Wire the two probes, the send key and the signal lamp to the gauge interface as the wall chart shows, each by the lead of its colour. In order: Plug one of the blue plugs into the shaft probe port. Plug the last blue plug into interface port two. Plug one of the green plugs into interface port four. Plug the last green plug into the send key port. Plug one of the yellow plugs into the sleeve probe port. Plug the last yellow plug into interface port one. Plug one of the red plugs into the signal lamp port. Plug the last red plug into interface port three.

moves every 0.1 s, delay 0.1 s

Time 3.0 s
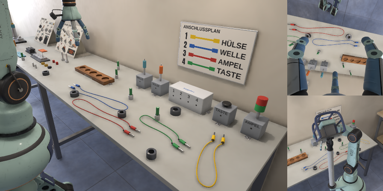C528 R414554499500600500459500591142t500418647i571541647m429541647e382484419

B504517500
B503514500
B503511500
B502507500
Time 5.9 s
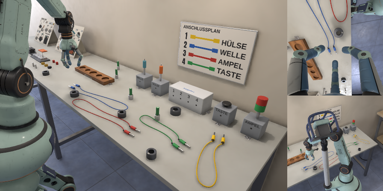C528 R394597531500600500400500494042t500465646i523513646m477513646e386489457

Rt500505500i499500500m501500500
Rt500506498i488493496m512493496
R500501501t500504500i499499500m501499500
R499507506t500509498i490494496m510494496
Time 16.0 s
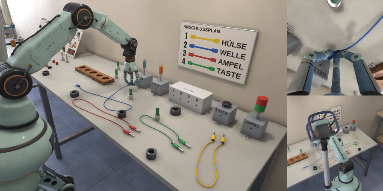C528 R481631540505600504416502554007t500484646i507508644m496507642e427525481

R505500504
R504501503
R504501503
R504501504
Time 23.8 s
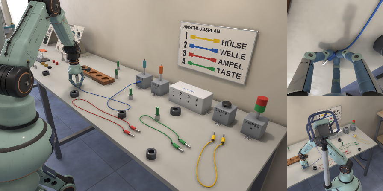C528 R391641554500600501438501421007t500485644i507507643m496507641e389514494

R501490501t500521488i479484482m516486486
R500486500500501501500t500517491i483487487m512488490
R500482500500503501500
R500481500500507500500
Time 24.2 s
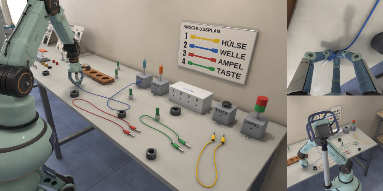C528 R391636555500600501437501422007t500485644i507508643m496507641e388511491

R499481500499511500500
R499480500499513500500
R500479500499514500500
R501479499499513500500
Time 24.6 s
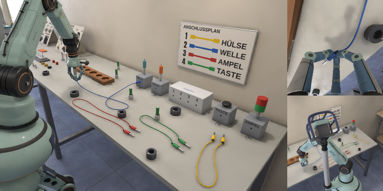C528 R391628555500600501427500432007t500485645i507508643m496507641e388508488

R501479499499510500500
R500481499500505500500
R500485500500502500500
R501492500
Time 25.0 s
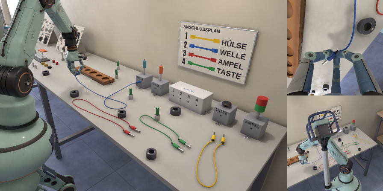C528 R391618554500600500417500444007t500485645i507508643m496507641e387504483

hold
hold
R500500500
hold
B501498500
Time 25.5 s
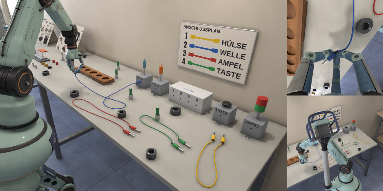C528 R391617554500600500417500444007t500485645i507508643m496507641e387504483

B502495500
B503491500
B504486500
B506482500
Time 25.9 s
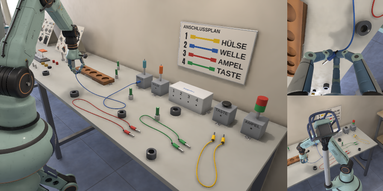C528 R393617552500600500417500444007t500485645i507508643m496507641e389504482

B508479500
B509475500
B510472499
B510470499
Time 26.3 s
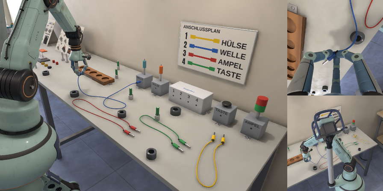C528 R402617543500600500417500444007t500485645i507508643m496507641e398504472

B511467500
B512465500
B513464500
B513463500
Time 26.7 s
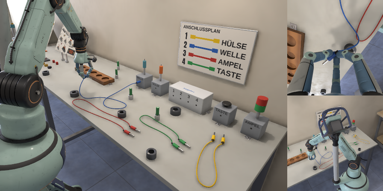C528 R413617531500600500417500444007t500485645i507508643m496507641e409504460

B513463500
B513463499
B513464499
B513464500
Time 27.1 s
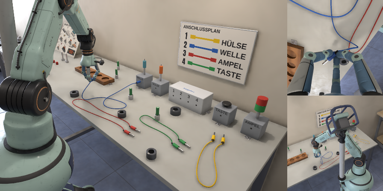C528 R423617520500600500417500444007t500485645i507508643m496507641e418504451

B512466500
B511468500
B510470500
B509472500
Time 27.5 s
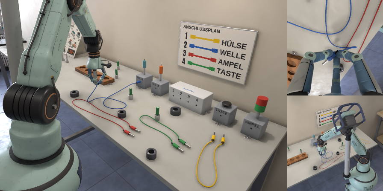C528 R434617509500600500417500444007t500485645i507508643m496507641e429504439

B509475499
B508479499
B506483500
B504488500
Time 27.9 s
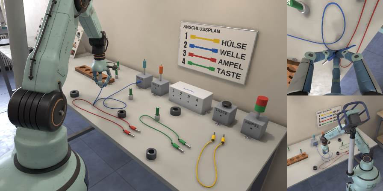C528 R442616501500600500417500445007t500485645i507508643m496507641e437504431

B503492500
B502495500
hold
hold
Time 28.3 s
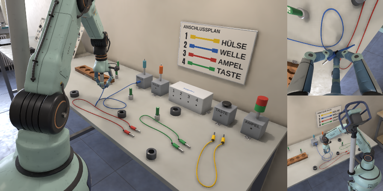C528 R445617498500600500417500445007t500485645i507508643m496507641e440504427

hold
R508500498
R519500495
R531500492500502500500
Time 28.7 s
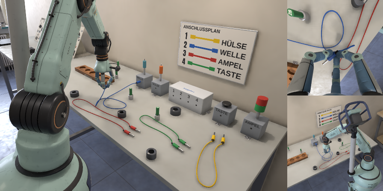C528 R447617498500600500417500445007t500485645i507508643m495507641e441504427

R539500490500505500500
R541499491500510500500
R542498492501515500500
R540499493501517500500
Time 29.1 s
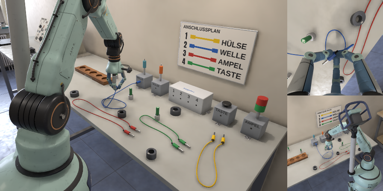C528 R466616493499600501410500457007t500485645i507508643m495507641e449503423

R538500492500518499500
R537500492500518499500
R538500492501518499500
R537500492501518500500
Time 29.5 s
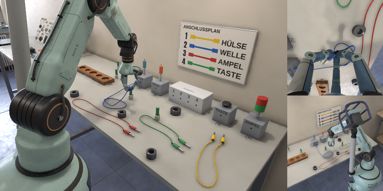C528 R483616489500600502401500484007t500485645i507507643m495507641e455504421

R535500492500518500500
R536500491500518499500
R536501490501518499500
R537501490501518499500
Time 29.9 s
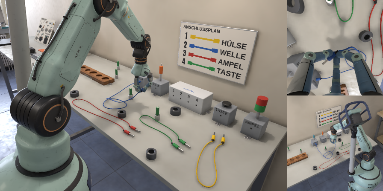C528 R498616484501600502401500511007t500485645i507507643m495507641e461506420

R537502492500518499500
R536502493500518499500
R535503492501518499500
R537505491501518499500
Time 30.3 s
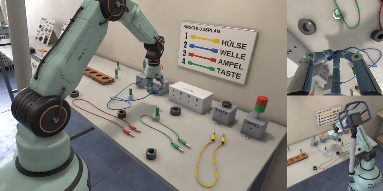C528 R512617481502600503406501535007t500485645i507507643m495507641e467509419

R538510492500517499500
R536517495500514499500
R530523498500510499500t500519490i482486485m514487489
R522522503
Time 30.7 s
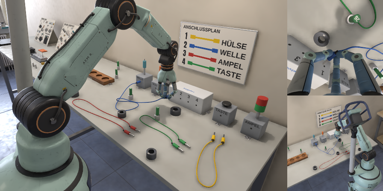C528 R530624477503600502418501557007t500485645i507507643m495507641e477518421

R517517506501502499500i483487486m513488489
R511512506t500518491i483487487m513488490
R506508504
R502503503
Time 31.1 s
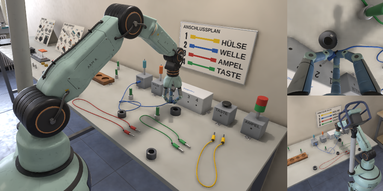C528 R535630480504600503419501558007t500485645i507507643m496507642e481524423

hold
R500500500t500519490i482486486m513488489
hold
hold
R502501501500498501500
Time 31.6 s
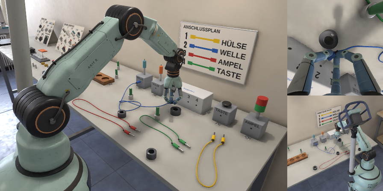C528 R535630480504600503419501558007t500485645i507507644m496507642e481524424

R504503502500497501500
R504504502
R504501503499499500500
R504500504
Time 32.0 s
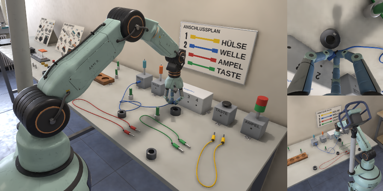C528 R537631481503600503417501556007t500485645i507507644m496507642e482526424

R504500504
R504501504
R504501504
R504501504
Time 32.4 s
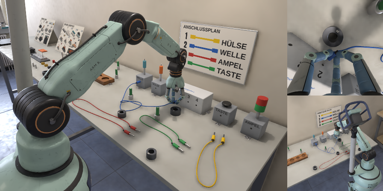C528 R539631482503600502417501556007t500485645i507507644m496507642e483528425

R504500504
R503500503
hold
hold
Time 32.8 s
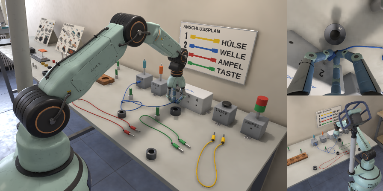C528 R540632484503600502417501556007t500485645i507507644m496508642e484530426

R502499503505500496500
R503499505509501491500
R505499505511501489500t500521488i480485484m515486487
R507500507511500489500t500523487i477484481m517485485
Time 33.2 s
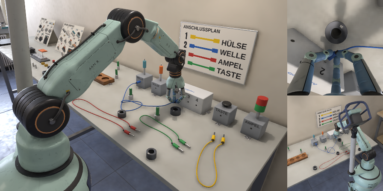C528 R540631485511599510418504557007t500485645i508508644m496508642e482527425

R508500508510500489500t500526484i474482477m520483481
R510500510510500490500i473481476m521482480
R512500512507499493500t500526484
R512501510
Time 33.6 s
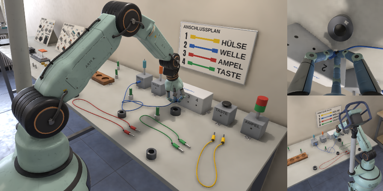C528 R542631486525594523418507557007t500486645i508508644m498509642e479521422

R510502509
R506501506501500499500
hold
hold
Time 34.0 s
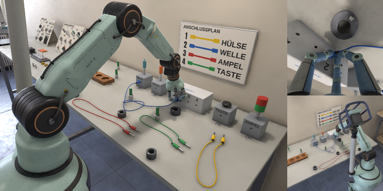C528 R544631488526594523418508557007t500486645i508509644m498509642e480522422

hold
R502501502501500500500t500523486i475482479m519485482
R499501499t500512494i487489491m507492494
R498499498500500500500t500498500i503498500m492501502
R497497496t500492502i511503503m486505505
R495493495t500492501i513503503m487504504
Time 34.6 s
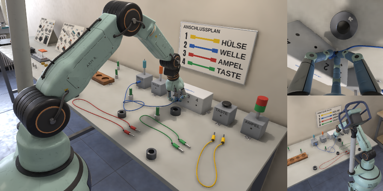C528 R544631487525594523419508558009t500484646i508509644m494509643e479520421

R494489494t500492501i516504504m488502503
R494487491t500496500i516503503
R495486486500501500500t500499500i513502502
R494488475499505501500i503500500
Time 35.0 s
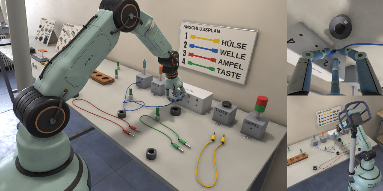C528 R541627485526594524419508558030t500476647i520512647m481511647e477516419

R493491465498511502500i497499500
R494494461498519503500i494499499
R496496462497526504500
R498499463497530506500
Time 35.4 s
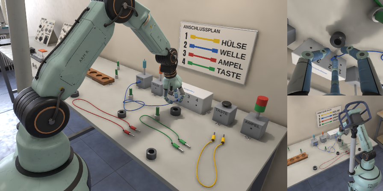C528 R538622469527595516433506574032t500477647i522512647m480511647e473507411

R499501464497531506500
R499502465498531506500
R498502465499531506500
R498502464499531506500
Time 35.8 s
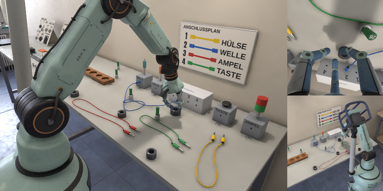C528 R537623454523597503468504595031t500477647i520512646m480511647e472506408

R499502464500530506500
R499504463501530506500
R499505463501531506500
R498504462502531506500
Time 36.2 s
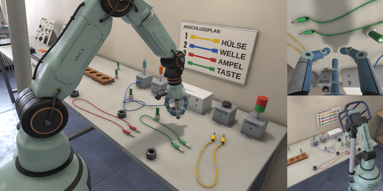C528 R535624436513599495520502598031t500477647i520512646m480511647e474504401

R498502462503530505500
R498501463503530505500
R499502464504530504500
R500503463503525503500
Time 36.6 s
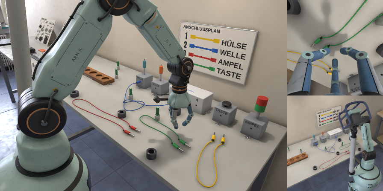C528 R533625419503600497562501578031t500477647i520512646m480511647e475502394

R500503465502518502500
R498507474501510501500
R497512484501504501500
R498513494
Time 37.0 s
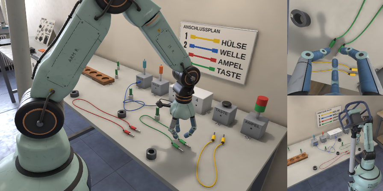C528 R532628406500600500579500562031t500477647i520512646m480511647e477501389

R499511499
R499506500
hold
R500500500
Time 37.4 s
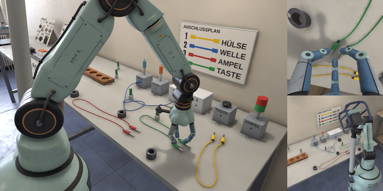C528 R532632406500600501579500562031t500477647i520512646m480511647e478503389

hold
R499501501
R495508505499501500500
R492515509499502500500
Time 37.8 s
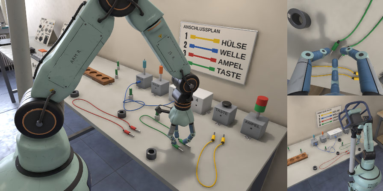C528 R531632406500600500579500561031t500477647i520512646m480511647e478503389

R494516508
R497513503
R498510500
R499508500t500505500i496498500m505498500
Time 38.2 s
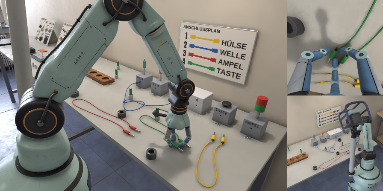C528 R529639408500600500580501560031t500477647i520512646m480511647e481506392

R499505500
R499503499t500505500i496498500
R499504499t500505500i496498500m504498500
Rt500505500i496497500m504497500
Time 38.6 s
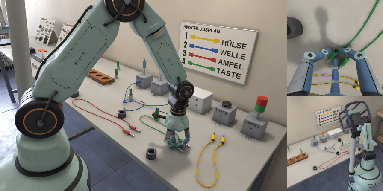C528 R529640408500600500580500560022t500482646i517510646m484510646e482506392

Rt500499500m501499500
R500505500i496497500m499500500
R499506500500500500500i496497500
Rt500499500i496498500m499500500
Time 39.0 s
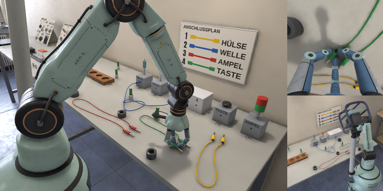C528 R529640408500600500580500560018t500482646i513507646m485509646e482506392

Ri497498500
Rt500505498i494496497m507496497
Rt500516492i481489487m520488488
Rt500525485i471483475m531482476
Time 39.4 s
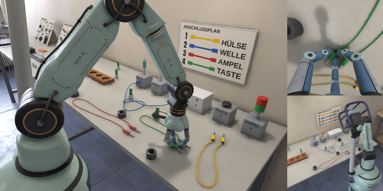C528 R529640408500600500580500560011t500483645i508507645m489507644e482506392

Rt500526484i471481473m528483476
R501504501i474482475m523484479
R500503501m523484480
R499499500
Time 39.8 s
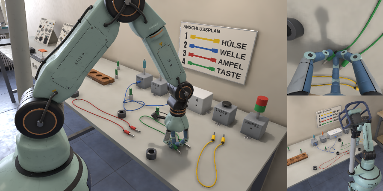C528 R528641408500600499580501560006t500484644i505506643m494506642e482506392

R497495499500500500500
R498489499t500523487i477483479m521485483
R500485500t500517492i483487486m514489489
R502480504500498500500
